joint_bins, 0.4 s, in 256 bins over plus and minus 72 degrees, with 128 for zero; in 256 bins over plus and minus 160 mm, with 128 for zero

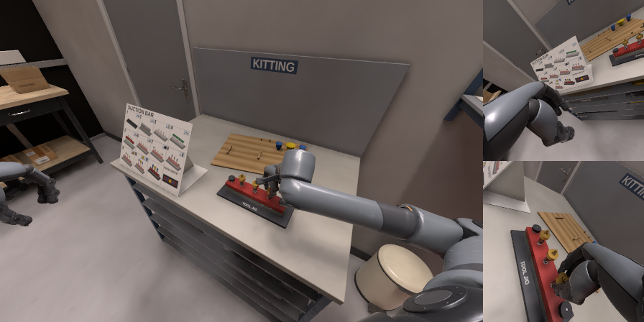R joints 14 69 -27 137 34 -81 67, 500 -242 952, 0 1 -100, 99 -16 0, 19, tips 17 30 123, 25 64 124, 6 65 124, -14 42 57. L joints 75 126 -60 142 105 -51 25, 450 301 1129, 0 0 -100, -96 29 0, 32, tips 17 -22 124, 26 -71 124, 6 -71 124, -13 -40 67. Torso joints 645. Base. Head -17 38. Camera 132 -25 1412, 75 -23 -62, -29 -96 0

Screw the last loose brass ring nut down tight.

145 107 114 120 114 81 174 57 127 115 132 129 135 130 128 136 131 128 128 129 128 129 128 128 128 128 128 85 128 128 128 128 128 128 128 128 128 128 128 128 128 128 128 128 128 128
